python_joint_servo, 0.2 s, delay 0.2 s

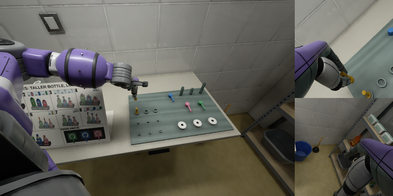R joints 97 84 -41 109 -95 89 -157, 438 -400 408, 0 0 -100, 100 0 0, 96, tips 15 -12 123, 21 106 124, 4 106 125, -13 107 122. L joints 102 80 -101 124 38 -70 90, 441 361 136, 0 0 -100, -85 -53 0, 0, tips 15 -37 124, 16 -58 125, 7 -44 64, -11 -42 58. Torso joints 467. Base. Head 37 46. Camera 133 49 557, 56 42 -72, 60 -80 0
right.servo_j([1.689, 1.463, -0.716, 1.903, -1.665, 1.553, -2.739])
right.gripper.move(0.096)
right.move_thumb(0.015, -0.012, 0.123)
right.move_index(0.021, 0.106, 0.124)
right.move_middle(0.004, 0.106, 0.125)
right.move_ring(-0.013, 0.107, 0.122)
left.servo_j([1.780, 1.402, -1.765, 2.164, 0.660, -1.219, 1.579])
left.gripper.move(0.000)
left.move_thumb(0.015, -0.037, 0.124)
left.move_index(0.016, -0.058, 0.125)
left.move_middle(0.007, -0.044, 0.064)
left.move_ring(-0.011, -0.042, 0.058)
torso.move(0.467)
base.move(0.000, 0.000, 0.000)
head.move(0.648, 0.797)

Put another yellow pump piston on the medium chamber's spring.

right.servo_j([1.689, 1.463, -0.716, 1.904, -1.666, 1.554, -2.739])
left.servo_j([1.874, 1.620, -1.633, 2.196, 0.846, -1.316, 1.429])
left.move_thumb(0.016, -0.043, 0.122)
left.move_index(0.017, -0.052, 0.123)
